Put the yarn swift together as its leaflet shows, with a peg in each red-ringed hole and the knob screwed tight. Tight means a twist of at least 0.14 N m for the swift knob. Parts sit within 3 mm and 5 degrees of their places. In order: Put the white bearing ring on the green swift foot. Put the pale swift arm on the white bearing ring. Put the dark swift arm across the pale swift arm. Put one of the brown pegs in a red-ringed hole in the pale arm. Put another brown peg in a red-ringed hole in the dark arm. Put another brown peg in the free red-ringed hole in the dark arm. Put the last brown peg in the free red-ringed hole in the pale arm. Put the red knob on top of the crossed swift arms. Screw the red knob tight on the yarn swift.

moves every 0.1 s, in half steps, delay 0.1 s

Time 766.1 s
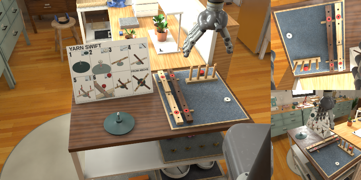C540 R569638480500600500400500505152t500408676i530590678m500590678r470590678e599529394

hold
B500500505
B500500516
B500500532
R497500499 B500500547
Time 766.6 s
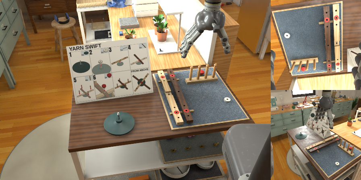C540 R565638479500600500400500502152t500408676i530590678m500590678r470590678e598529394

R496500497 B500500558
B500500564
B500500568
R500500500 B500500567
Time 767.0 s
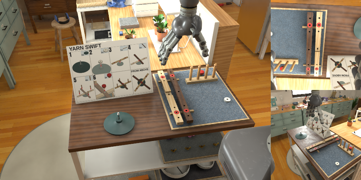C540 R539638469500600500401500484152t500408676i530590678m500590678r470590678e589529392

B500500562
B500500554
B500500542
B500500527
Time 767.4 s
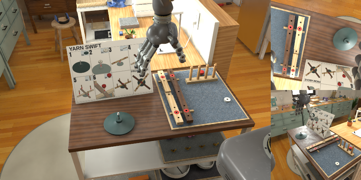C540 R517638455500600500406500466152t500408676i530590678m500590678r470590678e579529389

B501500512
R504500503 B509500502
B523500499
R499502507 B534500499
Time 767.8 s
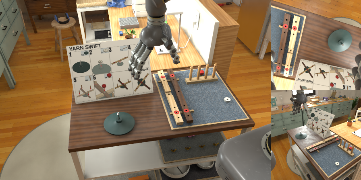C540 R512637454500600500407500463152t500408676i530590678m500590678r470590678e576529389

B538500500
B531500500
B516500500
hold
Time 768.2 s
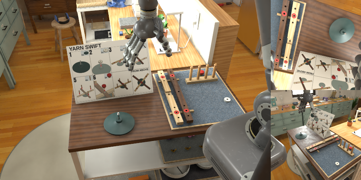C540 R506638469500600499407500463152t500408676i530590678m500590678r470590678e570529403

hold
hold
hold
hold
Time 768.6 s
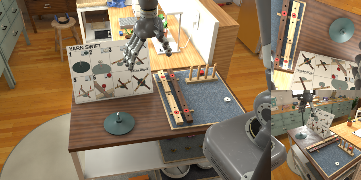C540 R507638468500600500407500463152t500408676i530590678m500590678r470590678e570529403

hold
hold
hold
Ri500501499r500501499
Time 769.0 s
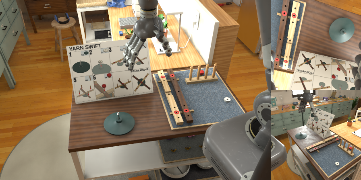C540 R507638468500600500407500463152t500408676i530590678m500590678r470590678e570529403

Ri500509496r500509496
Ri500517491r500517491
Ri500526485r500526485
Ri500521487r500521487
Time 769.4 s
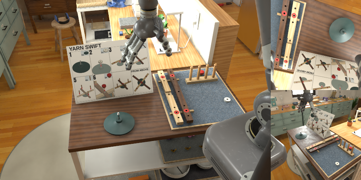C540 R507638468500600500407500463152t500408676i530602672m500590678r470602672e570529403

Ri500514490r500514490
Ri500509492r500509492
Ri500506495r500506495
hold
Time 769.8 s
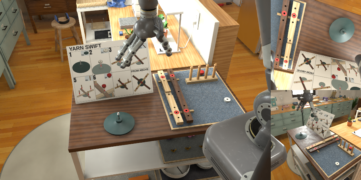C540 R507638468500600500407500463152t500407676i530622659m500590678r470622659e570529403

R504502500t500507500m500494500
R514510502t500512500m500488500
R532522507t500511500m500489500
R555538514500502500500t500509499m500490499
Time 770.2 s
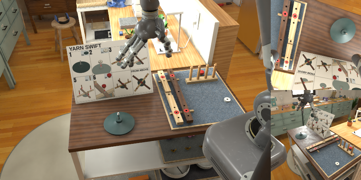C540 R509639468500600500407500463141t500416677i530625657m500581679r470625657e571529403

R576552519t500507499m500489499
R590560521500502500500t500507500m500489500
R599564522t500507500m500488500
R601564521500502500500t500507500m500488500
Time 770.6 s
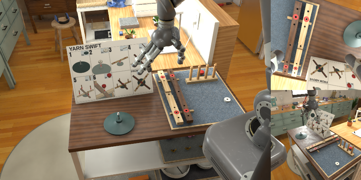C540 R527651473500600500407500464119t500425676i530625657m500567678r470625657e574529405

R599564522501504502500t500508500m500488500
R599566522t500508499m500488500
R598564520500502500500t500508499m500488498
R600562519t500509500m500488493
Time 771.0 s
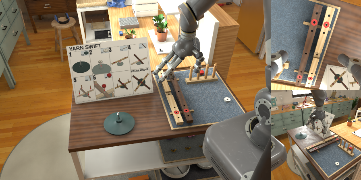C540 R549666477499600499406499466094t500434676i530625657m500552678r470625657e580530410

R602564518502502499500t500509500m500488488
R600564519502504499500t500510500m500487485
R599564517t500510500m500496493
R598566520500502500500t500510498m500497495
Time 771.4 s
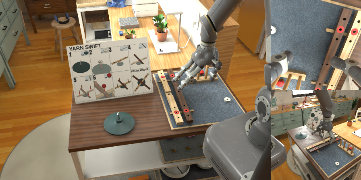C540 R571681482499600499405499468067t500444676i530625657m500535663r470625657e586534420

R598566520t500512490m500498497
R598566520502502499500t500512486
R596562516502504499500t500512485m500499499
R588558518t500509496i500499501m500495499r500499501
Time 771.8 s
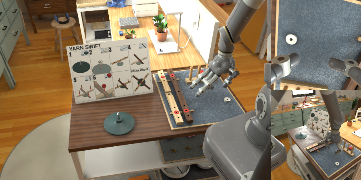C540 R593696486499600499405499469049t500460665i530625657m500532660r470625657e596543431

R574550516t500496504i500500499m500500501r500500499
R550534512502502499500t500498501i500500499m500501500r500500499
R528518507t500500495i500501499r500501499
Rt500504496i500501500m500497499r500501500
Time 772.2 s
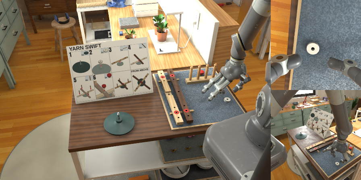C540 R607705489499600499404499471046t500462663i530624657m500532660r470624657e606551439

R503500501t500506499i500498502m500489496r500498502
R500500500500500500500t500501498i500499501m500501500r500499501
R499500498t500500498
hold
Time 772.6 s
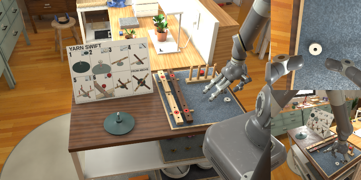C540 R608706489499600499404499471038t500466658i530624658m500528659r470624658e607552439

R500504500t500499500
R498516501
R497534499
R497552499
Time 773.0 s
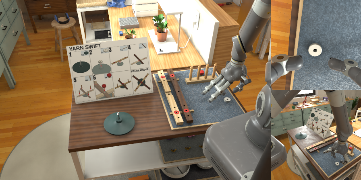C540 R608708489499600499404499471043t500466658i530624657m500532660r470624657e607553440

R500554500
R499540498
R497522499
hold
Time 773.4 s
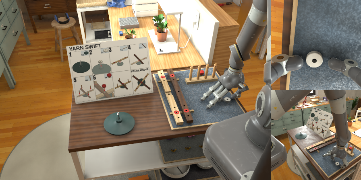C540 R608719489499600499404499471043t500465658i530624657m500532660r470624657e607560446

hold
hold
R500502500t500504500m500498500
Rt500507500m500495500
hold
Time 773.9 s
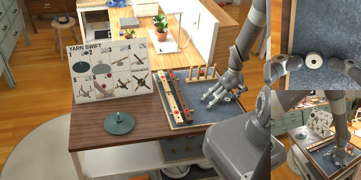C540 R607719489499600499404499471042t500466658i530624657m500532660r470624657e607561447

Rm500495500
Rt500503500m500496500
Rm500496500
Rt500503500m500496501
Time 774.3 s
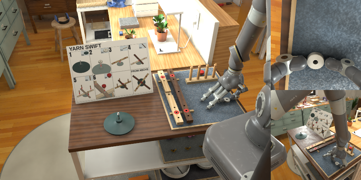C540 R608719489499600499404499471030t500472658i530624657m500526660r470624657e607561447

Rt500503500m500499501
Rt500500499i500499501m500498499r500499501
Ri500493506m500497498r500493506
hold
Rt500503499i500492506m500496499r500492506
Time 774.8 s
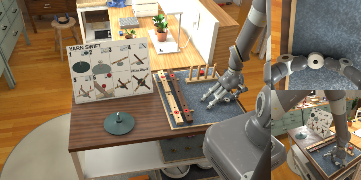C540 R607719489499600499404499471027t500473658i530622659m500524660r470623659e607561447

R500492500i500492506r500492506
R500482500i500492506r500492506
R500466500i500492505m500496499r500492505e491476482
R501454502i500495503r500495503e491468476
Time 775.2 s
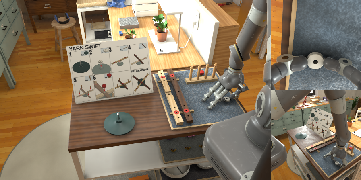C540 R607717489499600499404499471026t500473658i530612667m500523660r470612667e607559446

R499452503i500497502r500497502
R498462501i500498501r500498501
R500480500
hold
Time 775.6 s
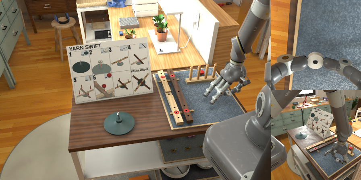C540 R607708489499600500404499471026t500473658i530607670m500523660r470607670e606553441

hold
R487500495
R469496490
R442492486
